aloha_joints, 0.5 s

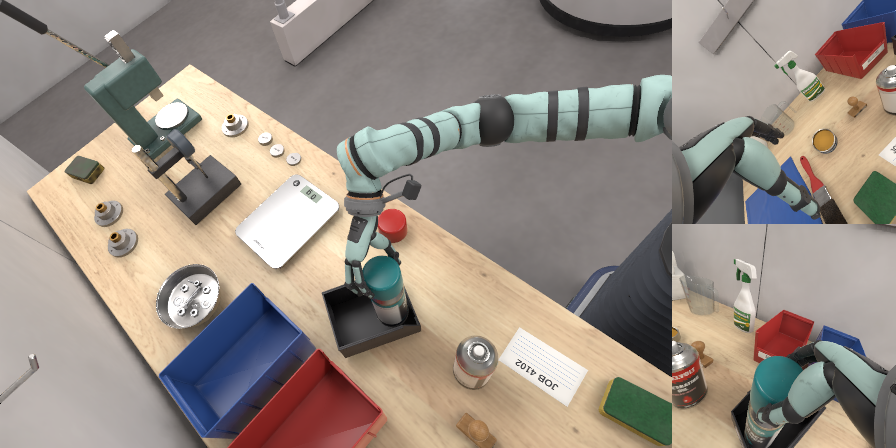R joints 44 70 -1 69 119 -96 36, 556 -465 185, -1 49 -87, 100 0 -1, 58, tips 12 5 105, 18 76 105, 3 76 105. L joints 123 41 -77 100 118 -106 120, 468 -21 292, 0 0 -100, -100 0 0, 81, tips 13 10 103, 18 -89 104, 3 -90 105. Torso joints 255. Camera 716 -235 835, -24 -47 -85, -68 70 -20
[2.144, 0.718, -1.344, 1.743, 2.051, -1.856, 2.092, 1.00, 0.013, 0.010, 0.103, 0.018, -0.089, 0.104, 0.003, -0.090, 0.105, 0.763, 1.217, -0.013, 1.209, 2.086, -1.678, 0.628, 0.72, 0.012, 0.005, 0.105, 0.018, 0.076, 0.105, 0.003, 0.076, 0.105, 0.255]

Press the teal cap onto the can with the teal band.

[2.142, 0.713, -1.345, 1.736, 2.050, -1.856, 2.088, 1.00, 0.013, 0.010, 0.103, 0.018, -0.089, 0.104, 0.003, -0.090, 0.105, 0.698, 1.170, 0.002, 1.209, 2.035, -1.614, 0.560, 0.54, 0.015, 0.038, 0.098, 0.017, 0.054, 0.103, 0.003, 0.063, 0.103, 0.255]
